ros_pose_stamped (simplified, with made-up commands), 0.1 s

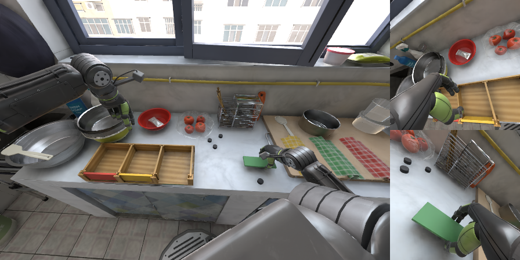R 263 -493 48, 0 -1 -100, 86 -50 1, 51, tips 15 13 124, 24 79 125, 6 79 125, -10 42 56, -22 41 51. L 539 37 269, -31 1 -95, -95 5 31, 34, tips 15 -22 124, 24 -71 125, 6 -71 125, -10 -40 66, -22 -39 60. Base. Head -25 45. Camera 95 -36 613, 64 -30 -71, -42 -91 0
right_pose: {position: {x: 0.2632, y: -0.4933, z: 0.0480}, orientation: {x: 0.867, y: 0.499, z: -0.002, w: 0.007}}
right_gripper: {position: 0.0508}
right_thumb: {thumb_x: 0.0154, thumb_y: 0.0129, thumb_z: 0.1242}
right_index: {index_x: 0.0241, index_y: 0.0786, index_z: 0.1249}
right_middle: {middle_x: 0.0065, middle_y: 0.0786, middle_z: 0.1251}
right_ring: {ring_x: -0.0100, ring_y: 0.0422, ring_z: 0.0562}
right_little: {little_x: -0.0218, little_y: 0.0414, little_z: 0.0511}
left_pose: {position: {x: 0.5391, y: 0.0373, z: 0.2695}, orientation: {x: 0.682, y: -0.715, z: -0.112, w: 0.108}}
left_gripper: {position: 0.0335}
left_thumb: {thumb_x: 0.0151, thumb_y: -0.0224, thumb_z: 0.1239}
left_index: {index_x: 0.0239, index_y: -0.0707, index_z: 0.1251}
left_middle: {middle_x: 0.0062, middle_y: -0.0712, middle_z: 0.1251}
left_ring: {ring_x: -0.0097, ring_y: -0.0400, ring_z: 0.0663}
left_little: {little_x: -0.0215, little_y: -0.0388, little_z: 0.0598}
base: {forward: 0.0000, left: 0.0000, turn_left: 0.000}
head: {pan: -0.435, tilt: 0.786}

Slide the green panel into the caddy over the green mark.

right_pose: {position: {x: 0.2773, y: -0.4793, z: 0.0627}, orientation: {x: 0.853, y: 0.521, z: -0.001, w: 0.001}}
right_gripper: {position: 0.0360}
right_thumb: {thumb_x: 0.0161, thumb_y: 0.0244, thumb_z: 0.1232}
right_index: {index_x: 0.0237, index_y: 0.0740, index_z: 0.1244}
right_middle: {middle_x: 0.0063, middle_y: 0.0741, middle_z: 0.1242}
right_ring: {ring_x: -0.0105, ring_y: 0.0417, ring_z: 0.0568}
right_little: {little_x: -0.0214, little_y: 0.0414, little_z: 0.0511}
left_pose: {position: {x: 0.5391, y: 0.0374, z: 0.2695}, orientation: {x: 0.682, y: -0.715, z: -0.112, w: 0.108}}
left_gripper: {position: 0.0337}
left_thumb: {thumb_x: 0.0151, thumb_y: -0.0217, thumb_z: 0.1243}
left_index: {index_x: 0.0239, index_y: -0.0706, index_z: 0.1251}
left_middle: {middle_x: 0.0062, middle_y: -0.0713, middle_z: 0.1250}
left_ring: {ring_x: -0.0097, ring_y: -0.0400, ring_z: 0.0664}
left_little: {little_x: -0.0215, little_y: -0.0386, little_z: 0.0589}
